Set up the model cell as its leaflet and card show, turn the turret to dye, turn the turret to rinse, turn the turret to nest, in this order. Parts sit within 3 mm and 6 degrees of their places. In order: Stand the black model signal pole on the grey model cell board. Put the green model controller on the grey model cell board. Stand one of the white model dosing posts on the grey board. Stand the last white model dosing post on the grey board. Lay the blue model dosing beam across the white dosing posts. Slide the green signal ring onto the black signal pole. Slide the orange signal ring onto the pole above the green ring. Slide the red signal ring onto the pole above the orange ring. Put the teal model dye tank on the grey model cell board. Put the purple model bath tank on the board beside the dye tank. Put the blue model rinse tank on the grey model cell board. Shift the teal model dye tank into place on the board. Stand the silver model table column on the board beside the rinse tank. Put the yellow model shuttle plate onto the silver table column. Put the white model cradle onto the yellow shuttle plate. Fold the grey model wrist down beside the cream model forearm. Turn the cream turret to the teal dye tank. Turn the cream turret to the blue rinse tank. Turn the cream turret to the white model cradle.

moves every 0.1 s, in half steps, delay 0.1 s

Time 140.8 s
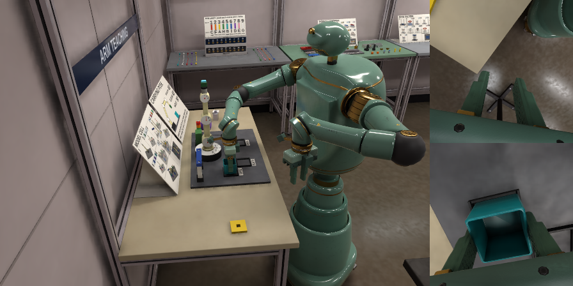C529 R507708564500600500495500600057e524643633 L564668481500600500589500545032e620610436

hold
hold
R502504501499500497515
R502502501499500497512
hold
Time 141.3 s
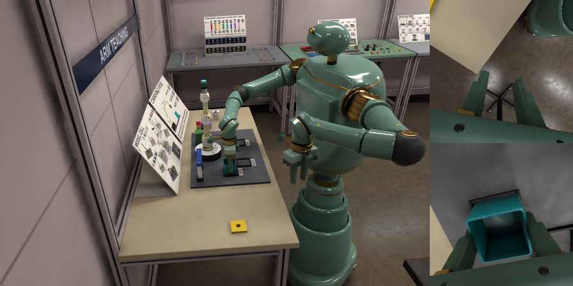C529 R507708564501600500495500600068e524643633 L564668481500600500589500545032e620610436

hold
hold
hold
R500496500
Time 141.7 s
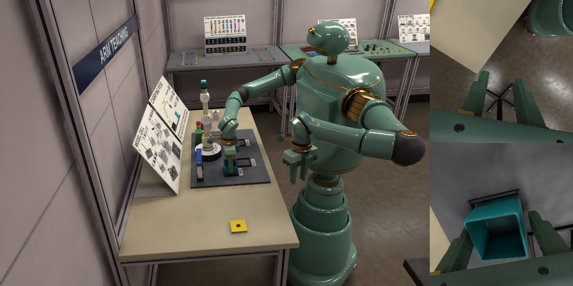C529 R507708564502600500495500600069e524644633 L564668481500600500589500545032e620610436

R500488500
R502474501
R502456501
R501440504
